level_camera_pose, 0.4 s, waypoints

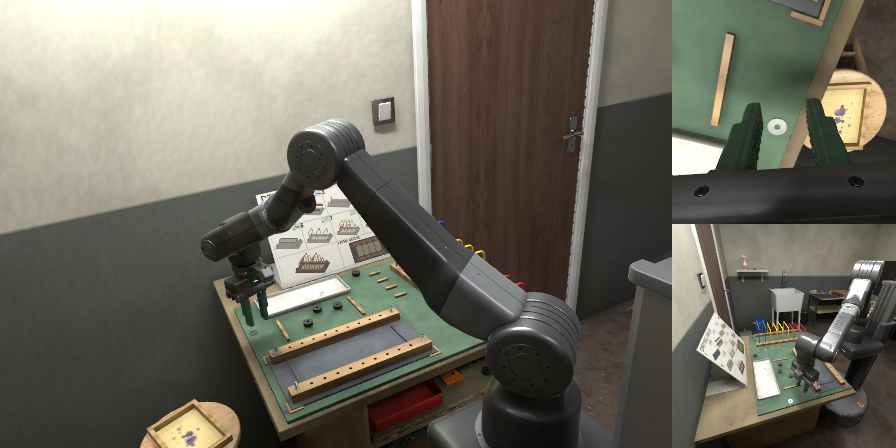R -254 605 961, 0 100 0, -69 0 -72, 33. Base. Camera 690, -4 37 93, 99 10 0
R437651490500600500431500428033 B500500500

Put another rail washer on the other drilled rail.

R430661502500600500446500416030
